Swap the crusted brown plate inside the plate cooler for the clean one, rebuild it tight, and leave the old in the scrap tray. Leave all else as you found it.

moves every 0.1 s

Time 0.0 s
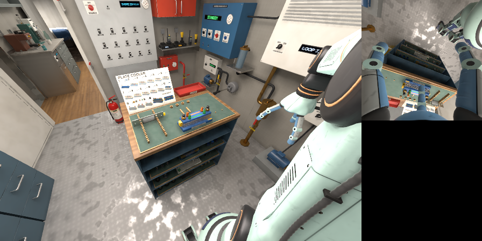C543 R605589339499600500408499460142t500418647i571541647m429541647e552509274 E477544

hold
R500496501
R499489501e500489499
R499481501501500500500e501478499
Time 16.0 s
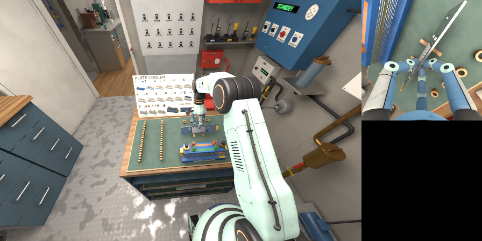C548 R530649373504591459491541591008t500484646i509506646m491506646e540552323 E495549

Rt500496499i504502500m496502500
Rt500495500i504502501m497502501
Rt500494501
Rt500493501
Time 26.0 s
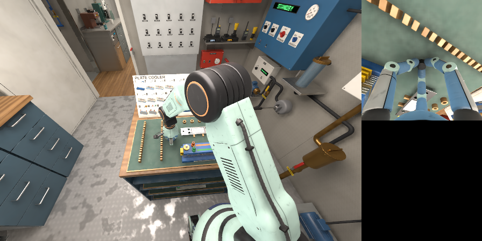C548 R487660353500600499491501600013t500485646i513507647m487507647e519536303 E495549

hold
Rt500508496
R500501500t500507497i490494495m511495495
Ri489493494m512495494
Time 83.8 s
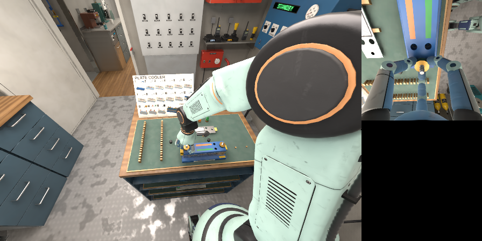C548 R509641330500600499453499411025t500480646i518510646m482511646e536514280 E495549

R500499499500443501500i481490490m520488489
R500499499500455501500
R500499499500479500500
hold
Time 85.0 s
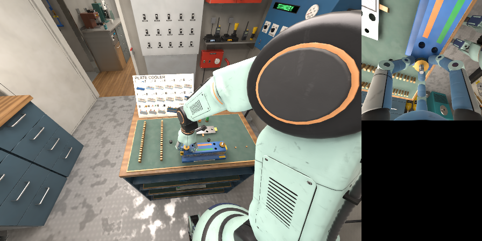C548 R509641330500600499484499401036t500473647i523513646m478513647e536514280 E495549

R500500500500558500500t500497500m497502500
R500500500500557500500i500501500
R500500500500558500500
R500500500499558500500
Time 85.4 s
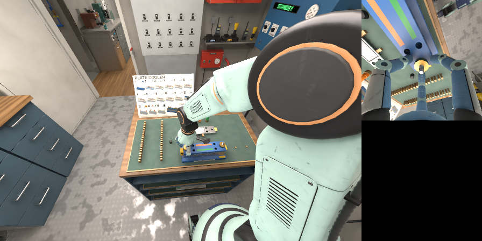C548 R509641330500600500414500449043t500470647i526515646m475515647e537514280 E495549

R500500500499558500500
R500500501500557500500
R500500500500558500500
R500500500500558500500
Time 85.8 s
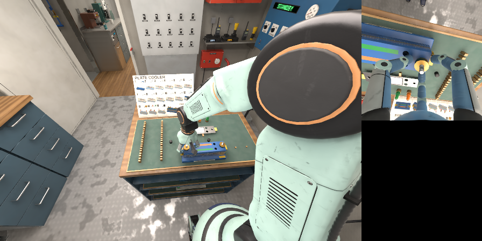C548 R509641330500600499406500534043t500470647i526515646m475515647e537514280 E495549

R500500500500557500500
R500500500500557500500
R500500500500558500500
R500500500500558500500
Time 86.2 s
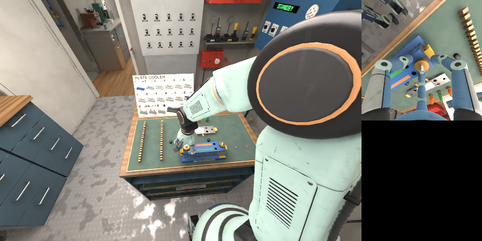C548 R509641330500600500455500589043t500470647i526515646m475515647e536514280 E495549

R500500500500558500500
R500500500500558500500
R500500500500557500500
R500500500500557501500
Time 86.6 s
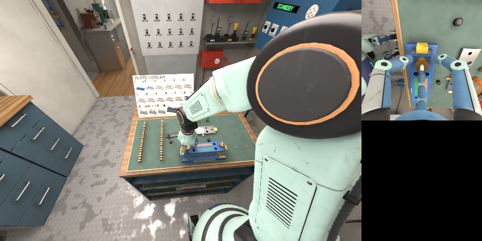C548 R509641330500600499549500587043t500470647i526515646m475515647e536514280 E495549

R500500500500558501500
R500500500500558500500
R500500500500557500500
R500500500500557500500
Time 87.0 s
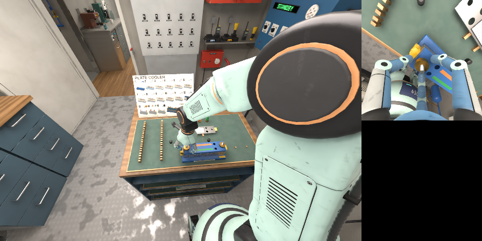C548 R509641330500600499598500518043t500470647i526515646m475515647e536514280 E495549

R500500500500557500500
R500500500500558500500
R500500500500554500500
R500500500500534500500
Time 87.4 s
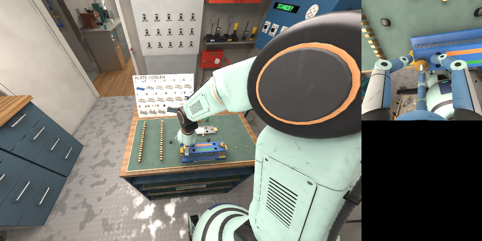C548 R509641330500600499579500439043t500470647i526515646m475515647e536514280 E495549

hold
hold
hold
Rt500505500i496498500m505497500
hold
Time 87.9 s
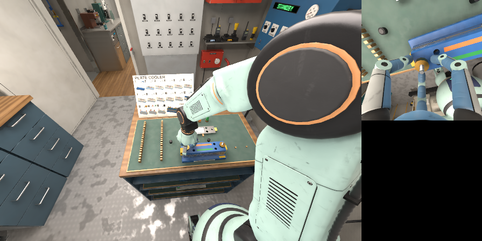C548 R509641330500600500572500431041t500472647i525515646m475514647e536514280 E495549

Rt500505500i496498500m505497500
Rt500505500i496497500m505497500
Rt500505500m505497500
Rt500505500i496497500m505497500
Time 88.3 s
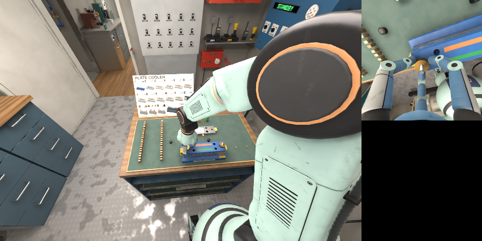C548 R509641330500600500572500431029t500478647i520512646m481511647e536514280 E495549

Rt500501499i500499500m502499499
Rt500507496i492495496m509495495
Rt500513494i485491492m517490491
Rt500518492i480489489m522487487
R500500500500487500500m521488488
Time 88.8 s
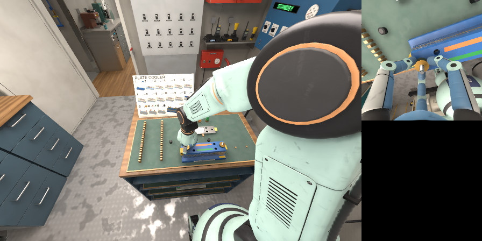C548 R509641330500600499572500431026t500479646i519511646m482510647e536514280 E495549

R500499500500464500500t500512495i487492494m515491492
R500499500500448500500t500511495
R500500500500443500500t500512495i486491493m516491492
R500500500500442500500t500514494i484490491m518490490
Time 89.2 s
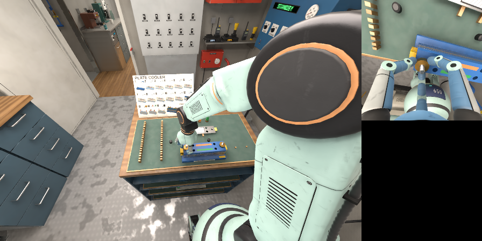C548 R509641330500600499598500481026t500479646i519511646m482510647e536514280 E495549

R500499501500441500500t500515493i482489490m520488489
R500499501500441500500t500516493i481488490m521488488
R500499501500442500500
R500499501500442500500i482489490
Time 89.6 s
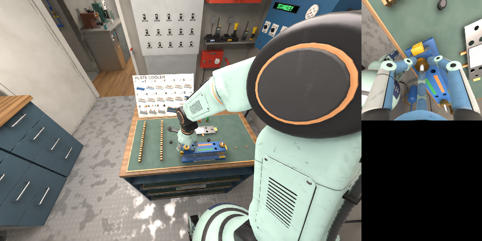C548 R509641330500600499570500572025t500480646i518511646m482510647e536514280 E495549

R500500500500441500500
R499500500500442500500
R499499500500441500500
R499499500500442501500
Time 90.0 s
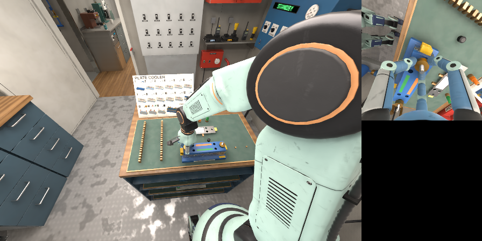C548 R509641330500600499488501599025t500480646i518511646m482510647e536514280 E495549

R499500500500442501500
R499499500500441500500
R499499500500442500500
R499500500500443500500
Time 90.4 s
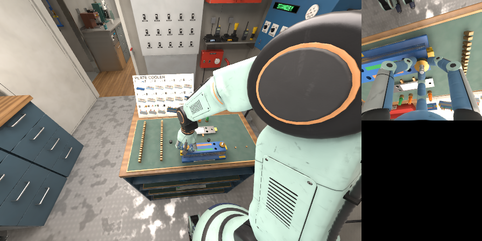C548 R509641330500600499423500563025t500479646i518511646m482510647e536514280 E495549

R499499500500442500500
R499499500500441500500
R499500499500442500500
R499499499500441500500
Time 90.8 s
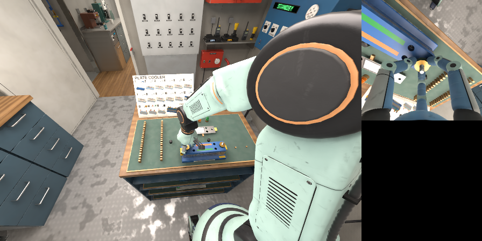C548 R509641330500600499404500470025t500479647i518510646m482510647e536514280 E495549

R500499499500442500500
R500500499500442501500
R500499499500442501500
R500499499500441500500
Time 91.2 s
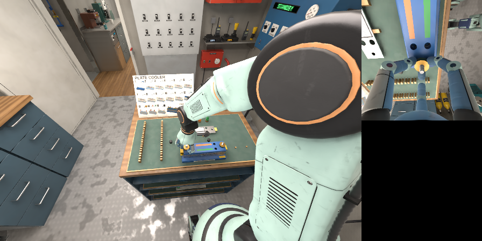C548 R509641330499600499461499408025t500479647i518511646m482510647e537514280 E495549

R500500499501441500500
R500499499500455500500
R500499500500478500500
hold
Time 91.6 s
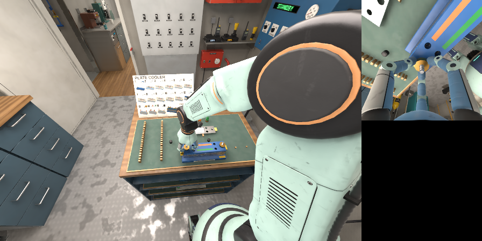C548 R509641330500600499524499403025t500479647i518511646m483510647e536514280 E495549

Rt500514494i484490492m518490491
Rt500511495i487492493m515492492
Rt500506498i493496497m508496497
Rt500501500i499500500m501500500
R500500499500502500500t500498500i501501500m498501500
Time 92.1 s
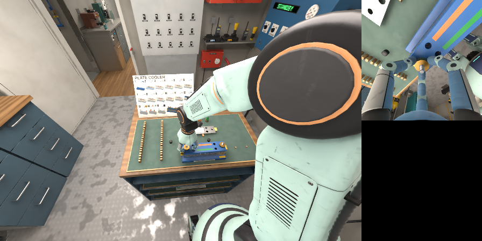C548 R509641330500600499523499403028t500478647i520511647m482511647e537514280 E495549

R500500499500505500500t500496500i503502500m497502500
R500500500500518500500t500492499i507504499m492504499
R500500500500539500500i507504500
R500500500500553500500t500496500i503502501m495502500
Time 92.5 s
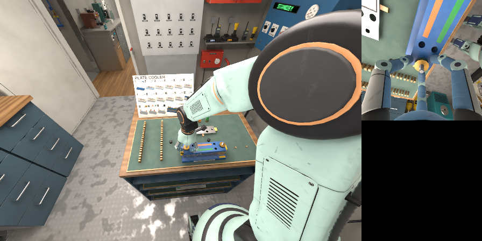C548 R509641330500600500482499402043t500470646i526515646m475514646e537514280 E495549

R500500500499557500500i501500500m499501500
R500500500499557500500
R500500500500558500500
R500500500500558500500
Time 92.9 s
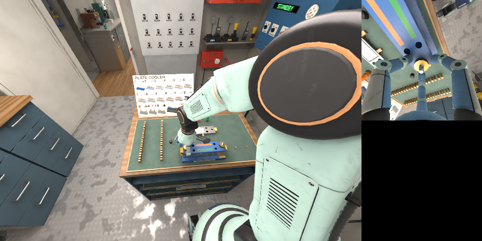C548 R509641330499600500414499450043t500470647i526514646m474515647e537514280 E495549

R500500500500557500500
R500500501500557500500
R500500500500558500500
R500500500499558500500
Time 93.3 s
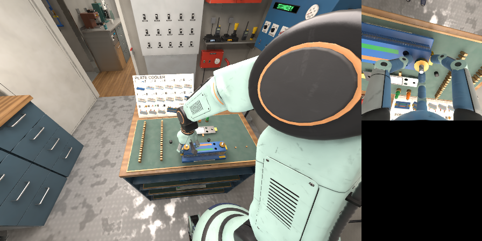C548 R509641330500600500406500533043t500470647i526514646m474515647e537514279 E495549

R500500500499558500500
R500500500500558500500
R500500500500557500500
R500500500500557500500
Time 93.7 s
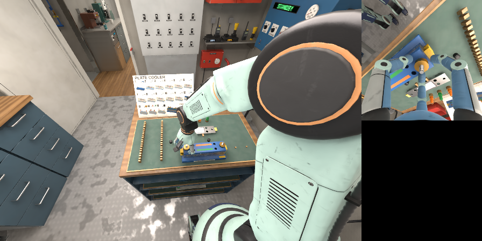C548 R509641330500600499465501594043t500470647i526514646m474515647e536514280 E495549

R500500500500557500500
R500500500500558500500
R500500500500558500500
R500500500500557500500
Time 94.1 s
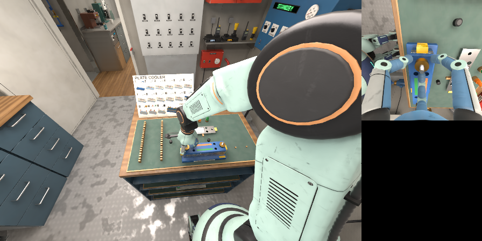C548 R509641330500600499539501592043t500470647i526514646m474515647e536514280 E495549

R500500500500558500500
R500500500500557500500
R500500500500558500500
R500500500500558500500
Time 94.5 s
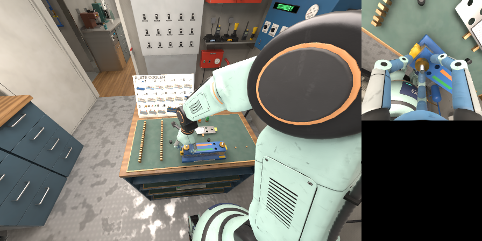C548 R509641330500600499598500519043t500470647i526514646m474515647e536514280 E495549

R500500500500557500500
R500500500500558500500
R500500500500557500500
R500500500500544500500
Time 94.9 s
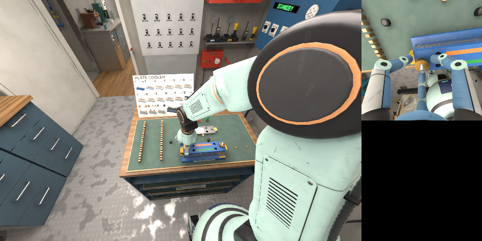C548 R509641330500600499579500439043t500470647i526514646m474515647e537514280 E495549

R500500500500522500500
hold
hold
Rt500505500i496499501m504497500
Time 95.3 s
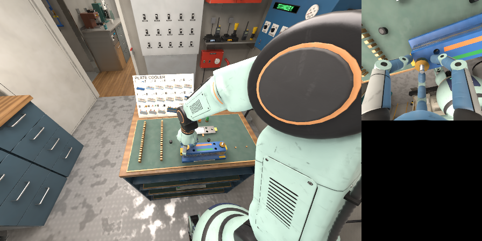C548 R509641330500600499572500431043t500470647i526514646m475515647e537514280 E495549

hold
Rt500505500i496498500m504497500
Rt500505500i495497500m504497500
Rt500505500i495497500m504498500
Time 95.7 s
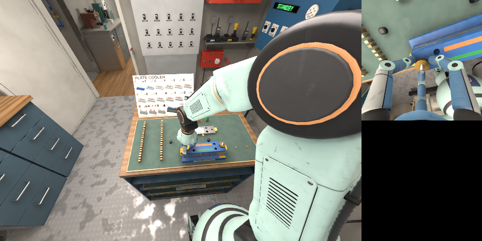C548 R509641330500600499572500431030t500477647i521512647m480511647e537514280 E495549

Rt500505500i495497500m505498500
R500500500500496500500t500500499i499499500m505498500
R500500500500476500500t500505498i494496497m505497498
R500501500500454500500t500511495i486491493m512493493
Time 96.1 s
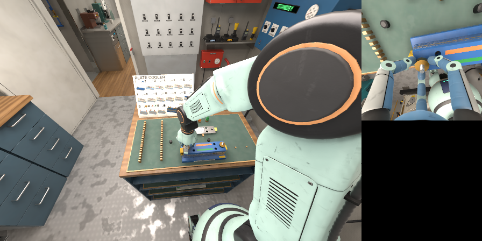C548 R509641330500600499582500443028t500478647i520512647m481510647e537514280 E495549

R500501500500443500500t500516493i480488489m519490489
R500500500500442500500t500517492i479487488m520489488
R500499500500442500500
R500499500500442500500
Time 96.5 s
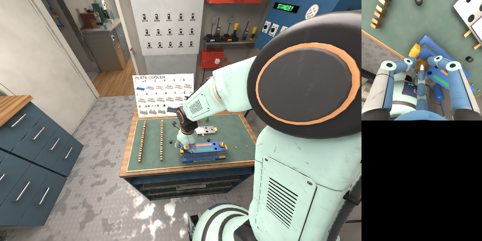C548 R509641330500600499594500535025t500480646i518511647m482510646e536514280 E495549

R500500501500441501500i480487488m520490489
R500499501500442501500
R500499501501442500500
R500500500501442500500
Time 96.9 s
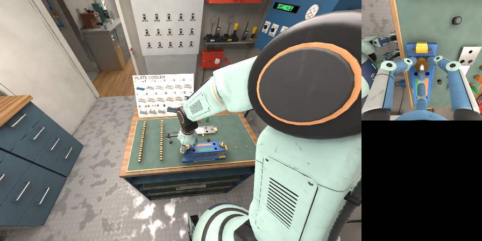C548 R509641330500600499542500591025t500480646i518511646m482510646e536514280 E495549

R499499500500442500500
R499499501500441500500
R499500501500441500500
R499499500500442500500
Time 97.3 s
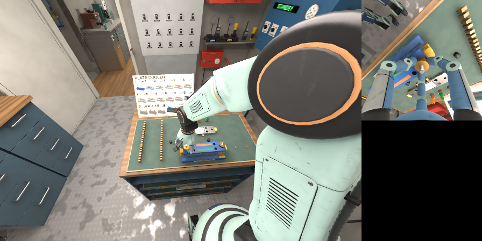C548 R509641330500600499457500590025t500480646i518511646m482510646e536514280 E495549

R499499500500442500500
R499500500500442500500
R499499500500441500500i481487489
R499499500500441500500
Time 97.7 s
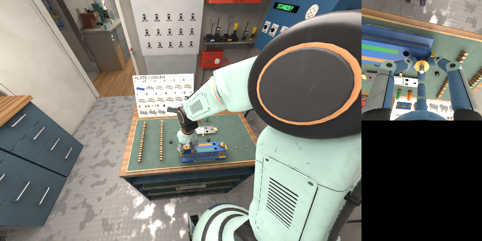C548 R509641330500600499401500513025t500479646i518511646m482510646e536514280 E495549

R499499500500442500500
R499499499500442500500
R499500499500442500500
R499499499500441500500
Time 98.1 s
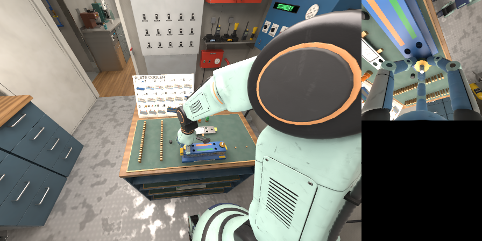C548 R509641330500600499419499441025t500479646i518511646m482510646e536514280 E495549

R500499499500441500500
R500499499500442501500
R500499499500442500500
R500499499500446500500
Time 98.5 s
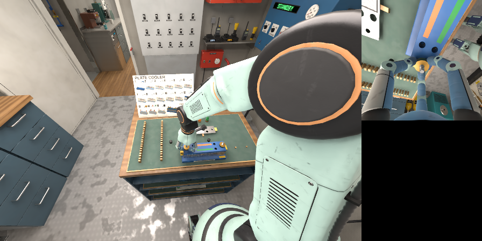C548 R509640330500600499504499400025t500479646i518511646m482510646e537514280 E495549

R500499499500466500500
R500500499500488500500
Rt500514494i483489491m517492491
Rt500512495i485490492m515493492
Rt500510496i488492494m512494494
Rt500503498i496497498m504498498
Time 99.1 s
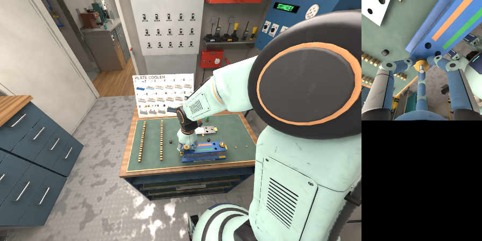C548 R509640330500600499524499403026t500479646i519510647m482510646e537514280 E495549

R500499500500501500500t500499500i501501500m499500500
R500500500500504500500t500497500i502502500m497502500
R500500500500509500500t500496500i504503500m496502500
R500500500500528500500t500493500i506504500m493504500
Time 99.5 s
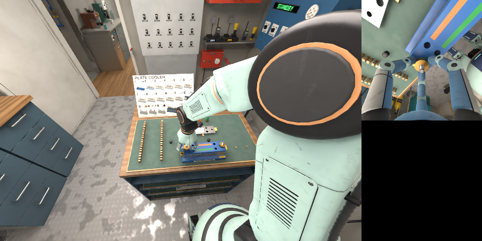C548 R509640330500600499517499402032t500476647i521512647m479511646e537514280 E495549

R500500500500547500500i505503500m495503500
R500500500500556500500t500497500i502502500
R500500500500557500500
R500500500500558500500
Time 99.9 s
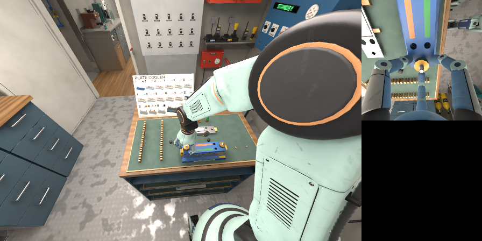C548 R509640330500600499443499418043t500470647i526515647m475514646e537514280 E495549

R500500500500558500500
R500500500500558500500
R500500500500558500500
R500500500499558500500
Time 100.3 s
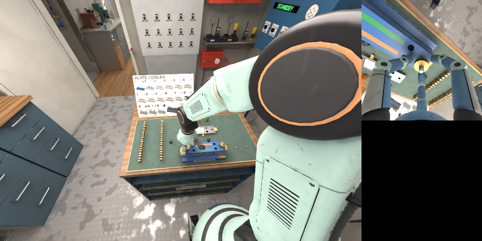C548 R509640330500600500400500490043t500470647i525515647m475514646e537514279 E495549

R500500500499558500500
R500500500500558500500
R500500500500558500500
R500500500500557500500
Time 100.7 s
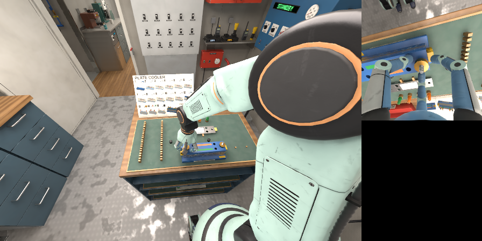C548 R509640330500600499429500570043t500470647i525515647m475514646e537514280 E495549

R500500500500558500500
R500500500500557500500
R500500500500557500500
R500500500500557500500
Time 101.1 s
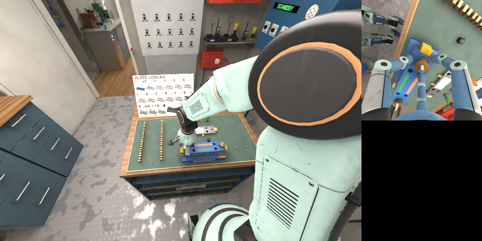C548 R509640330500600499507501600043t500470647i525515647m475514646e537514280 E495549

R500500500500558500500
R500500500500558500500
R500500500500557500500
R500500500500557500500
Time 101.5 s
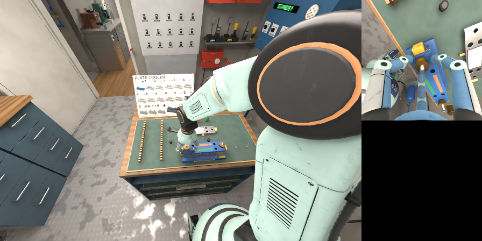C548 R509640330500600499581500558043t500470647i525515647m475514646e537514280 E495549

R500500500500557500500
R500500500500557500500
R500500500500558500500
R500500500500558500500
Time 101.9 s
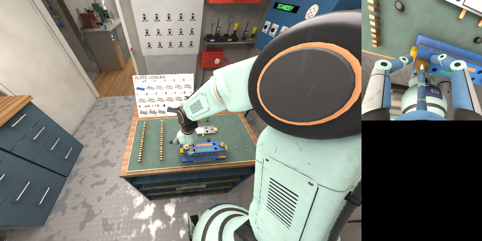C548 R509640330500600499597500475043t500470647i525515647m475514646e537514280 E495549

R500500500500553500500
R500500500500534500500
hold
hold
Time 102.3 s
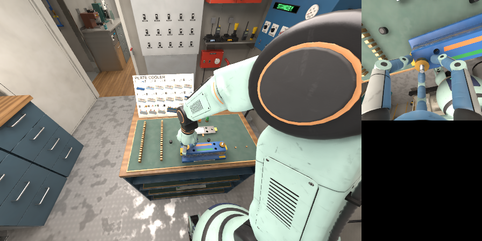C548 R509640330500600499572500431043t500470647i525515647m475514646e537514280 E495549

R500500500500500500500
hold
Rt500505500i495497500m504498500
hold
Rt500505500i495497500
Rt500505500i495497500m504498500
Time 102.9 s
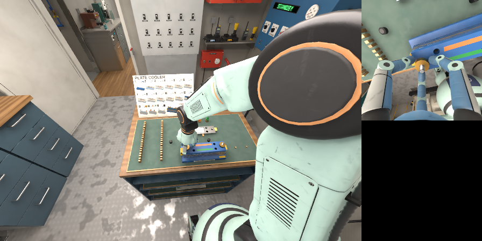C548 R509640330500600499572500431034t500475647i521513647m478513646e537514280 E495549

Rt500505500i495497500m504498500
Rt500505500i499499499m504498500
R500500500500496500500t500499500m504498500
R500500500500475500500t500504498i493496497m504498498
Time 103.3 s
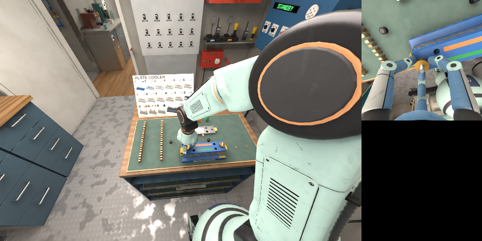C548 R509640330500600499574500432029t500478647i520512647m481511647e537514280 E495549

R500500500500454500500t500510496i486491494m511494495
R500500500500444500500t500514494i482488491m515492492
R500500500500442500500t500515493i481487490m517492491
R500500500501442500500t500516493i480486489m519491490
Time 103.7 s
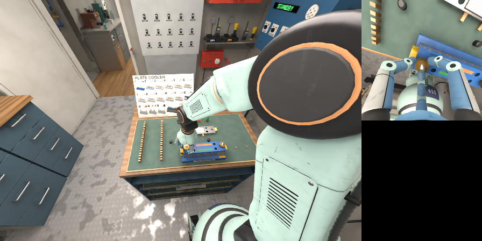C548 R509640330500600499600500503026t500479646i518512646m481510646e537514280 E495549

R500499500501442500500t500517492i480486488m520491489
R500499500500441500500
R500500501500442500500
R500499501500442500500
